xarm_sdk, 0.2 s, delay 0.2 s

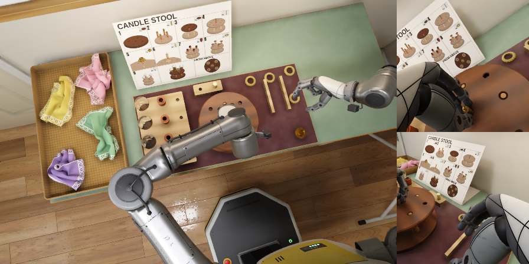R 571 -225 183, -15 46 -87, 96 28 -2, 48, tips 13 18 134, 25 83 135, 6 83 135, -11 44 71. L 596 40 133, 3 -1 -100, -100 0 -3, 7, tips 16 -37 134, 26 -63 136, 6 -57 135, -11 -46 62. Base. Camera 423 217 1087, 17 -6 -98, -30 -95 0
right.set_servo_cartesian([571.0, -224.6, 182.7, -178.8, -29.3, 105.9])
right.set_gripper_position(397)
right.move_thumb(13.2, 18.2, 134.4)
right.move_index(25.3, 83.0, 135.5)
right.move_middle(6.5, 82.6, 135.3)
right.move_ring(-11.0, 43.6, 71.1)
left.set_servo_cartesian([596.1, 39.6, 132.7, -178.4, -0.5, -90.0])
left.set_gripper_position(54)
left.move_thumb(16.4, -37.3, 134.0)
left.move_index(26.2, -63.3, 135.7)
left.move_middle(6.5, -56.8, 134.8)
left.move_ring(-10.7, -45.8, 61.9)
base.move(0.0, 0.0, 0.0)

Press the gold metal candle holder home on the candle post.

right.set_servo_cartesian([532.4, -234.1, 163.6, -178.1, -19.1, 100.4])
right.set_gripper_position(394)
right.move_thumb(13.3, 18.0, 133.9)
right.move_index(25.4, 82.4, 135.5)
right.move_middle(7.0, 82.9, 135.3)
right.move_ring(-11.0, 43.6, 71.2)
left.set_servo_cartesian([595.6, 39.7, 149.3, -178.4, -0.5, -90.0])
left.set_gripper_position(320)
left.move_thumb(14.0, -21.5, 134.0)
left.move_index(25.6, -78.0, 135.2)
left.move_middle(6.5, -77.8, 135.4)
left.move_ring(-10.7, -43.6, 69.3)
